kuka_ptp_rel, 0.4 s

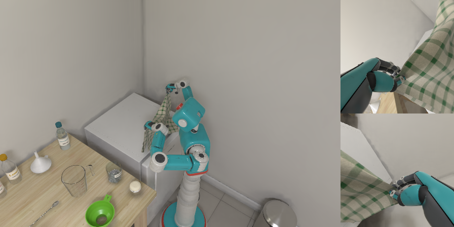R joints -39 50 114 100 71 -98 -13, 90 -505 229, 22 -16 -96, 79 -55 28, 0, tips 11 28 81, 13 37 82, 3 38 82, -8 33 80, -18 35 72. L joints 103 8 -80 116 52 -60 62, 268 -162 228, 20 -36 -91, -45 79 -41, 1, tips 12 -28 80, 14 -40 82, 2 -38 82, -8 -36 81, -18 -36 72. Torso joints 357. Camera 400 939 1322, -17 -73 -66, -98 18 5

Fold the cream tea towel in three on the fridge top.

R: PTP_REL {A1 7.32, A2 -7.20, A3 -15.17, A4 3.43, A5 -6.03, A6 14.20, A7 -0.05}
R: GRIP(0.0)
L: PTP_REL {A1 -10.16, A2 -2.54, A3 -5.88, A4 -8.42, A5 -15.35, A6 6.25, A7 1.03}
L: GRIP(0.0)
